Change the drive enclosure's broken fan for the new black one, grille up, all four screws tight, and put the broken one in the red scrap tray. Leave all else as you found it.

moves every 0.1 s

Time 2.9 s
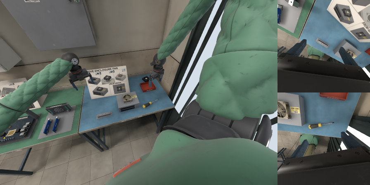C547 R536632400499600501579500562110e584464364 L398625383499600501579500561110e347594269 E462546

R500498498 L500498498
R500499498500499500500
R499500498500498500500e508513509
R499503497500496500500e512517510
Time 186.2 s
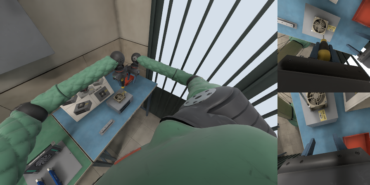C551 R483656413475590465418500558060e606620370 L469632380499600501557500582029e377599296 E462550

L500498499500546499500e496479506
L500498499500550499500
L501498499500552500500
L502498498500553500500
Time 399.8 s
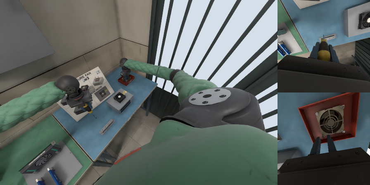C550 R467682447499600501558500581022e578617385 L422633326500600502591499542029e330590239 E462550

hold
hold
R499500499
R498502499
R498504498
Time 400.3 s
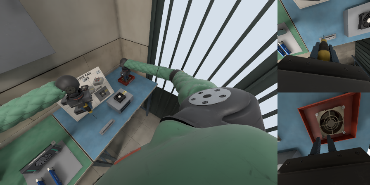C550 R466683447499600501559500581022e577618385 L422633326500600502591499542029e330590239 E462550

R499504498
R500504498
R500503499
R500502499
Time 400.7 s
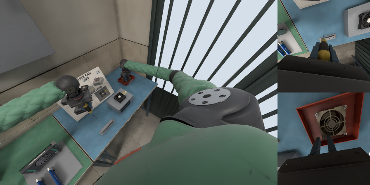C550 R466685447499600501559500581022e577619384 L422633326500600502591499542029e330590239 E462550

R500501499
hold
hold
R500498498500500500494
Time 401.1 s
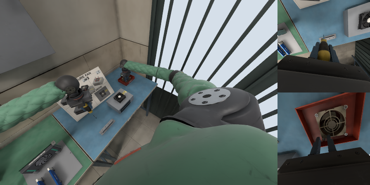C550 R466686447499600501559500581022e577619384 L422633326500600502591499542029e330590239 E462550

hold
hold
R500498499500500500494
hold
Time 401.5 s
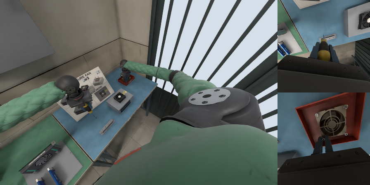C550 R466686447499600500558500581010e576619384 L422633326500600502591499542029e330590239 E462550

R499498499501500500497
hold
R500498498
hold
